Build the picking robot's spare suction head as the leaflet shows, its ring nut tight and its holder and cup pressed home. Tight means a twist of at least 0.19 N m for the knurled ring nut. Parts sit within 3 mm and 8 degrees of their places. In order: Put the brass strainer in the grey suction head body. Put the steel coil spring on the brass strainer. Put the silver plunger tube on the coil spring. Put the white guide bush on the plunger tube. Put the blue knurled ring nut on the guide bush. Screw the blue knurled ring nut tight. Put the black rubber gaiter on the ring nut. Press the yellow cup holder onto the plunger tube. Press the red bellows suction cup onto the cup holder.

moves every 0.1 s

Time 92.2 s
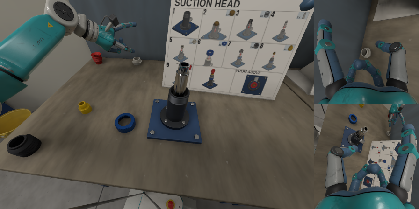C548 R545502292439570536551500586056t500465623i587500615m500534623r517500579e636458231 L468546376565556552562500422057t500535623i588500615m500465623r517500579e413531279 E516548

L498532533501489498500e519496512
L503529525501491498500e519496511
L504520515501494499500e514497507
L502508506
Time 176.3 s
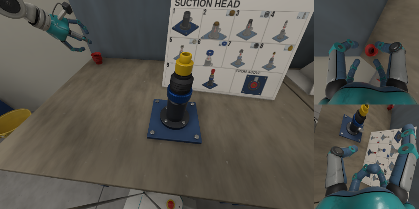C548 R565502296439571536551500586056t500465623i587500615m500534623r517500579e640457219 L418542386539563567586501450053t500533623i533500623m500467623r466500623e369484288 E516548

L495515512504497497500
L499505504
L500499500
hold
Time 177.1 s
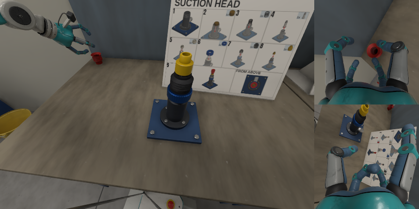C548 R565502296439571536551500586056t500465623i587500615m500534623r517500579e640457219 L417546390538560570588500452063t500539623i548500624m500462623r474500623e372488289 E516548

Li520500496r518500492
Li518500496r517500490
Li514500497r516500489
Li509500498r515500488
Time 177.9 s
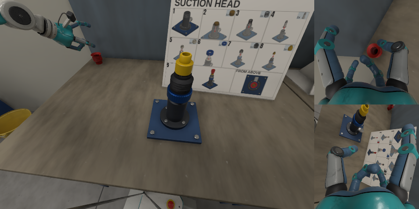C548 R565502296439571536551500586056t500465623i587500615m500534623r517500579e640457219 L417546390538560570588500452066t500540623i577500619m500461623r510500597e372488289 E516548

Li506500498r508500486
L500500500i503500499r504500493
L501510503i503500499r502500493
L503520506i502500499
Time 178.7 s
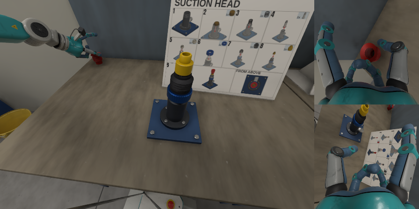C548 R565502296439571536551500586056t500465623i587500615m500534623r517500579e640457219 L419559394539560570587500452066t500540624i584500616m500461623r517500580e380499292 E516548

L501511502i502500499
L500503500
L499499500500499500500
Li502500499
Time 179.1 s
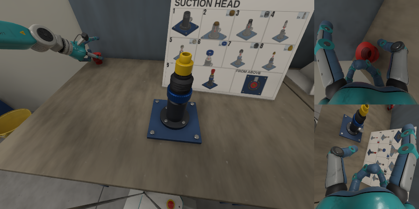C548 R565502296439571536551500586056t500465623i587500615m500534623r517500579e640457219 L419562395538560570588500452066t500540624i586500616m500461623r517500579e383502292 E516548

L500498500
hold
hold
L501497498i501500500
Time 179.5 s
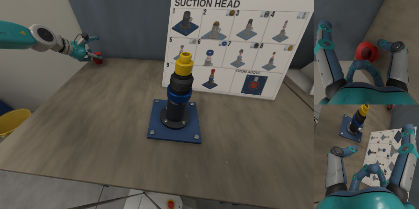C548 R565502296439571536551500586056t500465623i587500615m500534623r517500579e640457219 L419562395538560570588500452066t500540624i587500615m500461623r517500579e383502292 E516548

L501495498
hold
hold
hold
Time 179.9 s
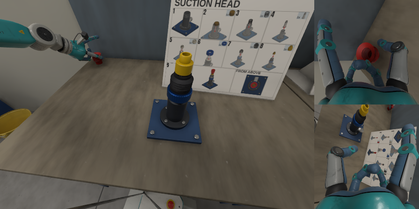C548 R565502296439571536551500586056t500465623i587500615m500534623r517500579e640457219 L419561395538560570588500452066t500540624i588500615m500461623r517500579e382501292 E516548

Lt500489500m500505501
hold
Lt500490500m500505501
Lm500506500
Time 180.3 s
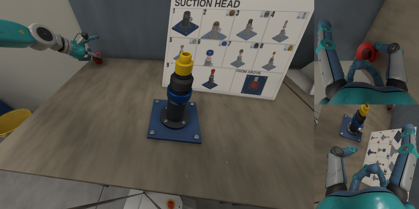C548 R565502296439571536551500586056t500465623i587500615m500534623r517500579e640457219 L419561395538560570588500452052t500530624i588500615m500465624r517500579e382501292 E516548

Lm500507500
Lm500507499
Lm500507499
Lm500506499
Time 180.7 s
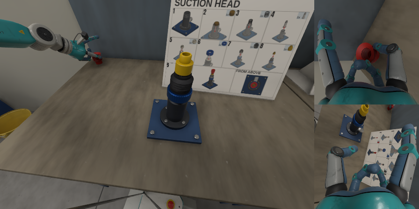C548 R565502296439571536551500586056t500465623i587500615m500534623r517500579e640457219 L419561395538560570588500452044t500529624i588500615m500471624r517500579e382501292 E516548

Lt500499499m500507499
L500498499t500498498
Lm500507499
Lt500496498m500507499
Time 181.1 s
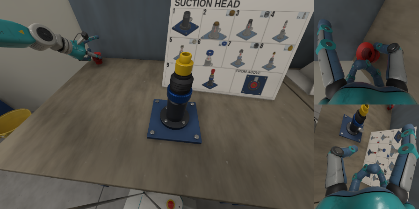C548 R565502296439571536551500586056t500465623i587500615m500534623r517500579e640457219 L419561395538560570588500452042t500529623i588500615m500474624r517500579e382501292 E516548

L500497499t500495498m500507498
L500492499t500494499
L500485500
L500477500
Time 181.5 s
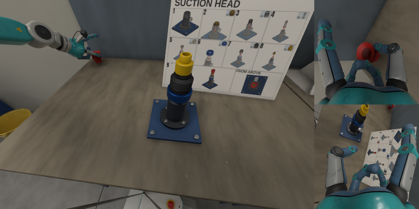C548 R565502296439571536551500586056t500465623i587500615m500534623r517500579e640457219 L419559394538560570588500452040t500528623i588500615m500475624r517500579e380498293 E516548

L500472500
L500480499
L500492499
hold
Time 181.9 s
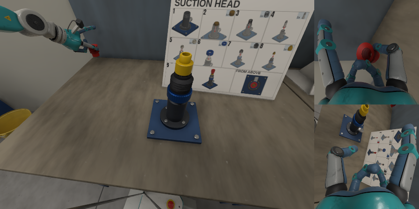C548 R565502296439571536551500586056t500465623i587500615m500534623r517500579e640457219 L419551394538560570588500452039t500528623i588500615m500475623r517500579e377493293 E516548

hold
L508492491500504500500
L516486481500507500500
L521479471500510500500
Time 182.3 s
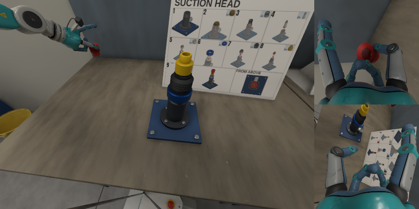C548 R565502296439571536551500586056t500465623i587500615m500534623r517500579e640457219 L422549391541560568585500448039t500527623i588500615m500476623r517500579e375491292 E516548

L526474465500512500500
L528471463500513500500
L529471462500514499500
L530472461500514499500
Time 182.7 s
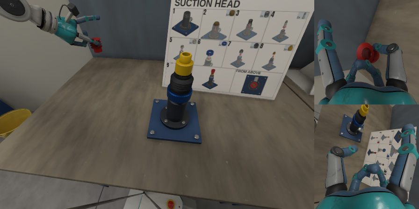C548 R565502296439571536551500586056t500465623i587500615m500534623r517500579e640457219 L434538375553560559574500433038t500527623i588500615m500476623r517500579e368482287 E516548

L530472461500514500500
L529472461500514500500
L529472462500514499500
L530474461500514499500
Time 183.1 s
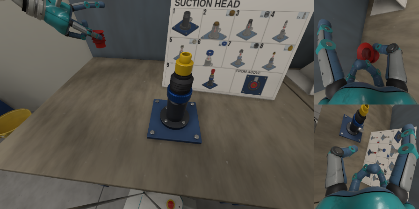C548 R565502296439571536551500586056t500465623i587500615m500534623r517500579e640457219 L447527359564560548559500420038t500527623i588500615m500476623r517500579e364474284 E516548

L531474461500514500500
L531475461500514500500
L531476461500514500500e501489503
L531477460500513499500
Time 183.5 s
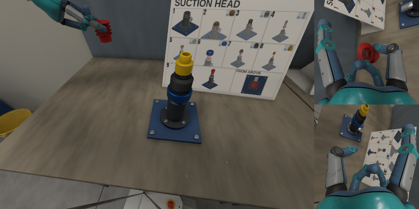C548 R565502296439571536551500586056t500465623i587500615m500534623r517500579e640457219 L461517342572560534542501409038t500527623i588500615m500476623r517500579e363470284 E516548

L532478460500513499500
L533480460499514500500
L534481461499514500500
L535482461500514500500
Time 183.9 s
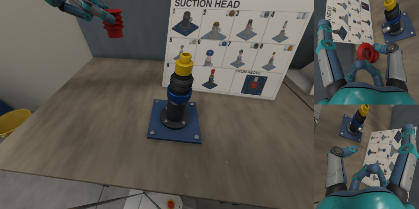C548 R565502296439571536551500586056t500465623i587500615m500534623r517500579e640457219 L475509324578560518523500403038t500527623i588500615m500476623r517500579e366470288 E516548

L536484462500514500500
L538488463500513499500
L539492467500513499500
L535497475500511500500
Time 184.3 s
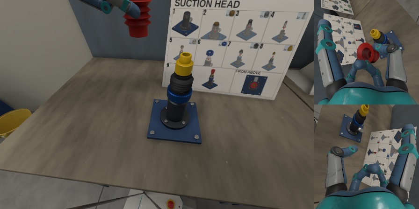C548 R565502296439571536551500586056t500465623i587500615m500534623r517500579e640457219 L491505308580560503503500400038t500527623i588500615m500476623r517500579e377476298 E516548

L529501485500508500500
L517501493500505500500e517505512
hold
hold
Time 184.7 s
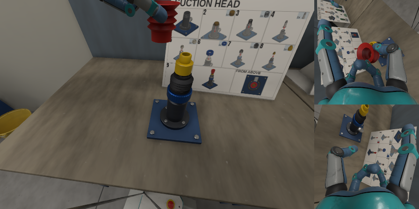C548 R565502296439571536551500586056t500465623i587500615m500534623r517500579e640457219 L499505304580560496495500400038t500527623i588500615m500476623r517500579e385479304 E516548

L499499499
hold
L501499499
L508500499
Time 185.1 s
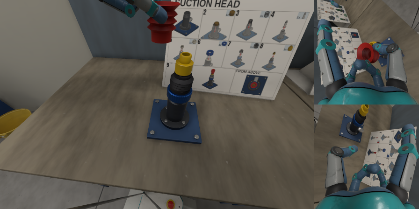C548 R565502296439571536551500586056t500465623i587500615m500534623r517500579e640457219 L500505304580560496495500400038t500527623i588500615m500476623r517500579e385479304 E516548

L517502498
L523503497
L523504497
L517506497
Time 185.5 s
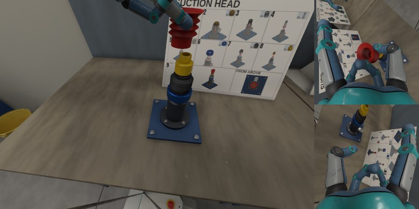C548 R565502296439571536551500586056t500465623i587500615m500534623r517500579e640457219 L509507303580560496495500400038t500527623i588500615m500476623r517500579e393484308 E516548

L510508498
L504506499
hold
hold
Lt500501500m500500499
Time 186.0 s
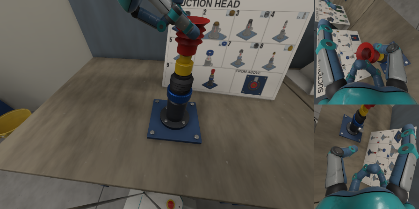C548 R565502296439571536551500586056t500465623i587500615m500534623r517500579e640457219 L511510303580560496495500400040t500528623i588500615m500475624r517500579e396486309 E516548

L499499499m500501499
L500502499t500500501
L500505499m500503499
L500507500t500497500m500504499
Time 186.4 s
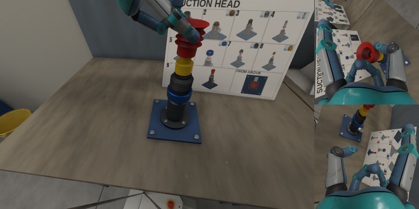C548 R565502296439571536551500586056t500465623i587500615m500534623r517500579e640457219 L511511303580560496495500400043t500530624i588500615m500474623r517500579e396487309 E516548

L500507500t500495499m500505499
L500504499
hold
Lt500499499m500501500
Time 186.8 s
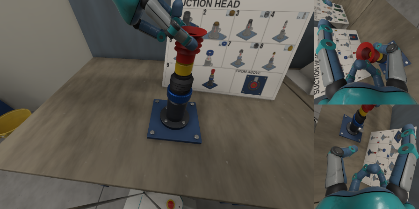C548 R565502296439571536551500586056t500465623i587500615m500534623r517500579e640457219 L511513303580560496495500400042t500529624i588500615m500474623r517500579e396488308 E516548

Lt500499498m500502499
Lt500508499m500495500
Lt500509499m500496499
Lt500512500m500496499
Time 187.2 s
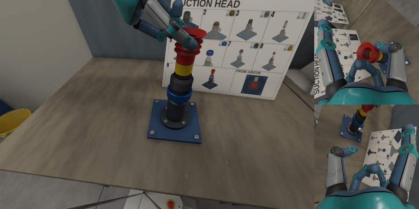C548 R565502296439571536551500586056t500465623i587500615m500534623r517500579e640457219 L511513303580560496495500400050t500535623i588500615m500471623r517500579e396488308 E516548

Lt500505501m500494500
Lt500500501m500493500
Lt500497500
Lt500497500
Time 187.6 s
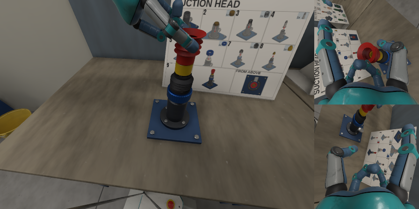C548 R565502296439571536551500586056t500465623i587500615m500534623r517500579e640457219 L511513303580560496495500400060t500538624i588500615m500465623r517500579e396488308 E516548

hold
Lt500499500
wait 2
L491493500500499501500
L485487500500499504500
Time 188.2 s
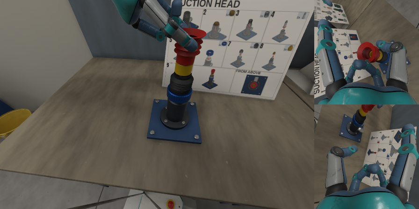C548 R565502296439570536551500586056t500465623i587500615m500534623r517500579e640457219 L509512303579561497496500400060t500537623i588500615m500464623r517500579e395487308 E516548

L488486499499498510500
L497489499499496516500
L503491498498495518500
L504492499498495519500
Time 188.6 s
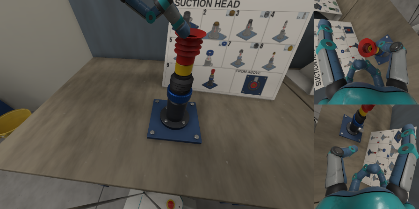C548 R565502296439570536551500586056t500465623i587500615m500534623r517500579e640457219 L506508303566575499501498400060t500537623i588500615m500464623r517500579e400478313 E516548

L503492499498496519500
L503493498499496517500
L503495498500497511500
hold
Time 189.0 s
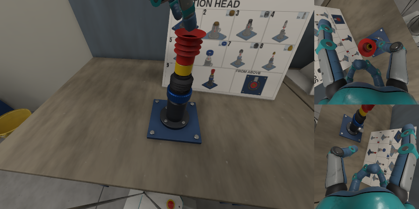C548 R565502296439570536551500586056t500465623i587500615m500534623r517500579e640457219 L507506303547588501508497400060t500537623i588500615m500464623r517500579e412470318 E516548

hold
hold
L502496499499499507500t500505500i477500509m500495501r491500518
L505494499498497515500i457500510r455500542
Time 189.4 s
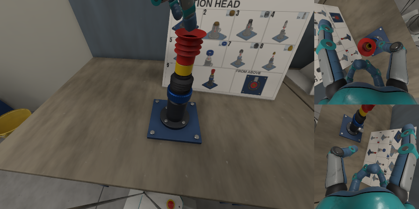C548 R565502296439571536551500586056t500465623i587500615m500534623r517500579e640457219 L508506303543590501509497400061t500537623i585500617m500463623r516500582e415468318 E516548

L507493498498495519500i460500507m500495500r448500541
L507494498499495519500i472500501r454500526
L507495499499496518500r468500509
L507497499499496517500i494500499
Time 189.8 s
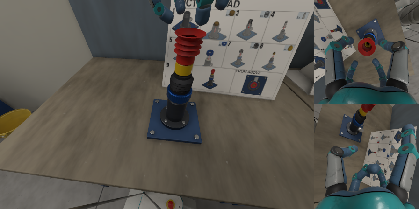C548 R565502296439571536551500586056t500465623i587500615m500534623r517500579e640457219 L510504303517599501517498401070t500541623i544500624m500458623r467500622e431460320 E516548

L506498499499496515500
L504499499499497512500
Lr499500500
hold
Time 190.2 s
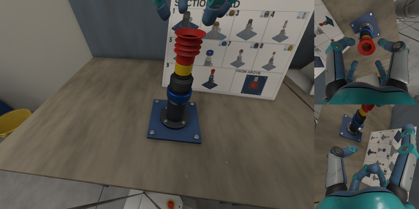C548 R565502296439571536551500586056t500465623i587500615m500534623r517500579e640457219 L511504303500600500521500402070t500542623i542500623m500458623r458500623e441457319 E516548

L500499499500500500500
hold
hold
L499510500
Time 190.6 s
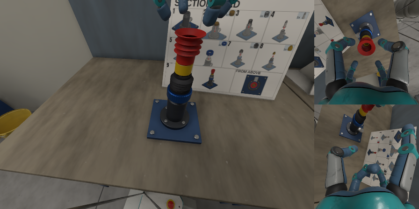C548 R565502296439570536551500586056t500465623i587500615m500534623r517500579e640457219 L511504303500600500521500402070t500542623i542500623m500458623r459500623e441457319 E516548

L499522501
L499525500
L500520500
L500511499
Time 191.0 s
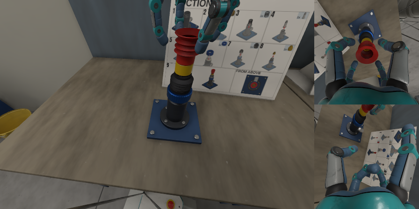C548 R565502296439571536551500586056t500465623i587500615m500534623r517500579e640457219 L511513303500600500521500402070t500542623i542500623m500458623r459500623e441462319 E516548

hold
hold
hold
Lt500491500i492500500m500508500r508500500
Lt500488500i488500500m500512500r512500500
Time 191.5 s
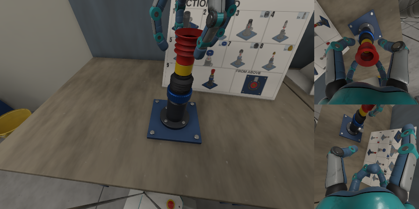C548 R565502296439571536551500586056t500465623i587500615m500534623r517500579e640457219 L511515303500600500521500402068t500540623i541500623m500459623r459500623e441463319 E516548

Lt500488500i488500500m500512500r512500500
Lt500487500i487500500m500512500r513500500
Lt500494500i492500500m500511500r506500500
Li494500500m500505500r506500500
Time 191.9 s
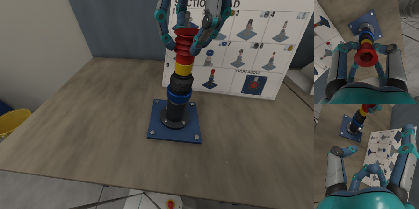C548 R565502296439571536551500586056t500465623i587500615m500534623r517500579e640457219 L511514303500600500521500402043t500527624i528500624m500471624r472500624e441463319 E516548

Lt500495498i495500498m500505498r505500498
Lt500490496i488500495m500511495r513500495
Lt500485494i481500492m500518492r519500492
Lt500485494i480500492m500519492r519500492
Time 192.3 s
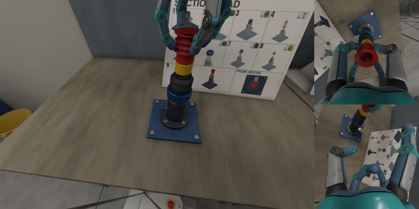C548 R565502296439571536551500586056t500465623i587500615m500534623r517500579e640457219 L511514303500600500521500402041t500526623i527500623m500472623r473500623e441463319 E516548

Li481500492
hold
hold
L500502499t500478489i470500484m500530485r530500484
L500505499t500468480i458500470m500542471r542500470
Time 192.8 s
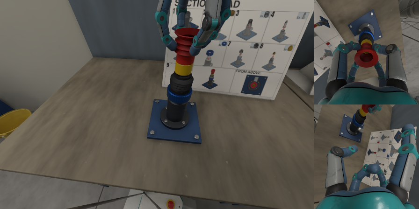C548 R565502296439571536551500586056t500465623i587500615m500534623r517500579e640457219 L512515303500600500521500402039t500525623i526500623m500473623r474500623e441463319 E516548

L499508499t500466478i456500467m500544468r544500467
L499510500m500543468r543500467
L499513500
L499515500
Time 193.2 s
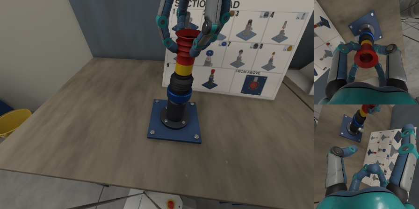C548 R565502296439570536551500586056t500465623i587500615m500534623r517500579e640457219 L512516304501600500521500402038t500524622i526500622m500473622r475500622e441464319 E516548

L498515500
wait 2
L498508501
L498503501
L499498501
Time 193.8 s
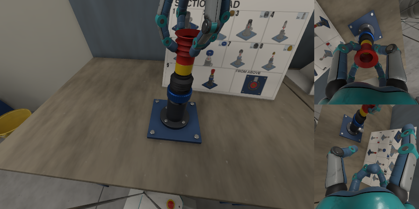C548 R565502296439570536551500586056t500465623i587500615m500534623r517500579e640457219 L512516303501600500521500402038t500525622i526500622m500473622r475500622e441463319 E516548

L499495500
L499494500
hold
hold
L500497500t500482491i474500487m500526488r526500487
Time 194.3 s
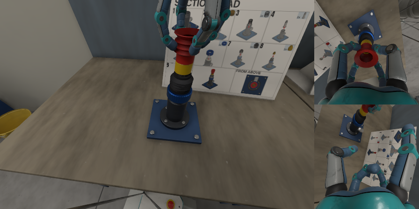C548 R565502296439571536551500586056t500465623i587500615m500534623r517500579e640457219 L511515303500600500521499402038t500525622i526500622m500473622r475500622e441463319 E516548

L500499500t500499500i499500500m500501500r501500500
L499500499t500501500i501500500m500499500r499500500
Lt500502500i502500500m500498500r498500500
Lt500503500i503500500m500497500r498500500
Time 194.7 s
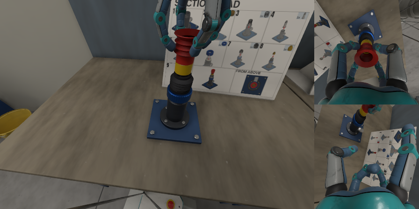C548 R565502296439571536551500586056t500465623i587500615m500534623r517500579e640457219 L511515304500600500521500402044t500528623i529500623m500470623r472500623e441463319 E516548

Lt500508500i507500500m500493500r493500500
Lt500516500i514500500m500487500r486500500
L500499499t500512500i511500500m500490500r488500500
Lt500507500
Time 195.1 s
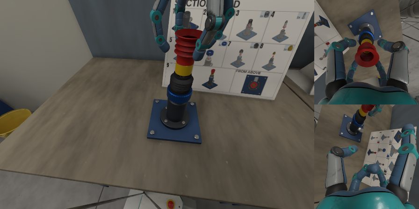C548 R565502296439571536551500586056t500465623i587500615m500534623r517500579e640457219 L511515304500600500521500402068t500541623i540500623m500460623r460500623e441463319 E516548

hold
L500489499
L500474500
L495465501501501495500
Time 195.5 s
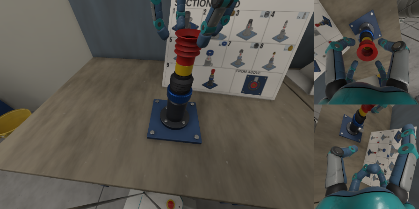C548 R565502296439570536551500586056t500465623i587500615m500534623r517500579e640457219 L511509304501600500521500402070t500542623i541500623m500459623r459500623e441460319 E516548

L488465502501503488500
L478473504502504484500
L470482506502505482500
L466490507502505481500
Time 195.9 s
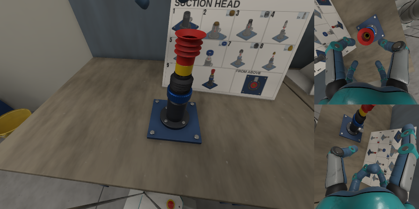C548 R565502296439570536551500586056t500465623i587500615m500534623r517500579e640457219 L502499306525597502514498401070t500542623i541500623m500459623r459500623e423458320 E516548

L465496508502505481500
L464502508502505481500
L464505508501505481500e429515469
L465507507501505481500
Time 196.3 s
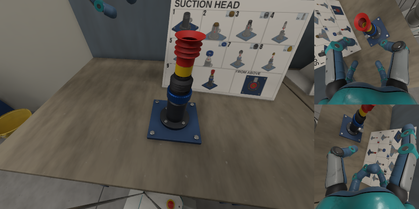C548 R565503296439570536551500586056t500465623i587500615m500534623r517500579e640458219 L487501309551586501506498400070t500542623i541500623m500459623r459500623e392466310 E516548

L465507507502505482500
L468507507502505484500
L473503506502504486500
L482500504501502490500
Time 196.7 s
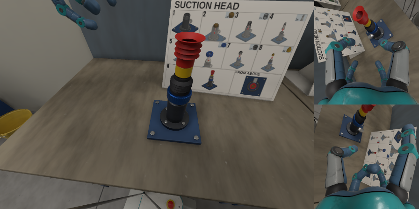C548 R565503296439570536551500586056t500465623i587500615m500534623r517500579e640458219 L475503312569572499499500400070t500542623i541500623m500459623r459500623e370468293 E516548

hold
L499499500
hold
hold
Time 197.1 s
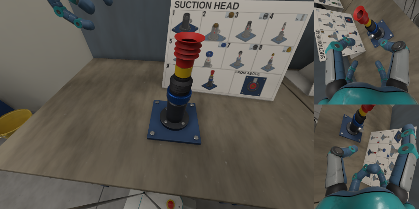C548 R565503296439571536551500586056t500465623i587500615m500534623r517500579e640457219 L474503312571571499499500400070t500542623i541500623m500459623r459500623e368468290 E516548

hold
hold
hold
hold
